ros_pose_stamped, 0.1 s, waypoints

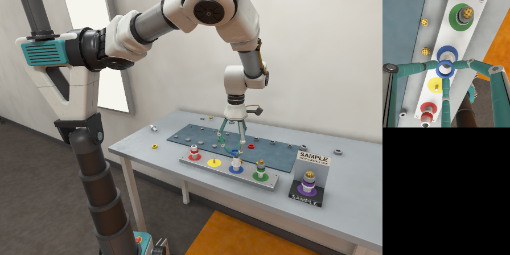R 95 -568 103, -1 1 -100, -82 58 1, 30, tips 0 -23 198, 17 10 198, -18 10 199. Base. Camera -649 -550 561, 89 18 -42, 16 -98 -8
pose: {position: {x: 0.0950, y: -0.5675, z: 0.1030}, orientation: {x: 0.460, y: -0.888, z: -0.005, w: 0.002}}
gripper: {position: 0.0301}
thumb: {thumb_x: 0.0000, thumb_y: -0.0235, thumb_z: 0.1983}
index: {index_x: 0.0174, index_y: 0.0102, index_z: 0.1983}
middle: {middle_x: -0.0183, middle_y: 0.0096, middle_z: 0.1986}
base: {forward: 0.0000, left: 0.0000, turn_left: 0.000}

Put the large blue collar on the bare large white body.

pose: {position: {x: 0.0883, y: -0.5746, z: 0.0984}, orientation: {x: 0.460, y: -0.888, z: -0.003, w: 0.003}}
gripper: {position: 0.0151}
thumb: {thumb_x: 0.0000, thumb_y: -0.0044, thumb_z: 0.1933}
index: {index_x: -0.0056, index_y: -0.0058, index_z: 0.1893}
middle: {middle_x: 0.0057, middle_y: -0.0053, middle_z: 0.1886}
base: {forward: 0.0006, left: -0.0002, turn_left: 0.000}
